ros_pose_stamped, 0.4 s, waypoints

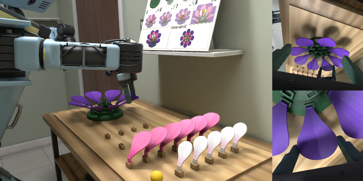R 541 -105 93, 13 -14 -98, 70 71 -1, 82. L 401 203 225, 2 -44 -90, 100 8 -2, 110. Base. Camera 4 -1014 351, 52 83 -21, 84 -53 -4
right_pose: {position: {x: 0.5414, y: -0.1048, z: 0.0932}, orientation: {x: 0.379, y: 0.920, z: -0.039, w: 0.087}}
right_gripper: {position: 0.0822}
left_pose: {position: {x: 0.4008, y: 0.2029, z: 0.2250}, orientation: {x: 0.658, y: 0.717, z: -0.161, w: 0.161}}
left_gripper: {position: 0.1100}
base: {forward: 0.0000, left: 0.0000, turn_left: 0.000}

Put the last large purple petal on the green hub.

right_pose: {position: {x: 0.5414, y: -0.1046, z: 0.0936}, orientation: {x: 0.379, y: 0.920, z: -0.039, w: 0.087}}
right_gripper: {position: 0.0972}
left_pose: {position: {x: 0.4008, y: 0.2027, z: 0.2251}, orientation: {x: 0.658, y: 0.717, z: -0.161, w: 0.162}}
base: {forward: -0.0003, left: -0.0004, turn_left: 0.000}
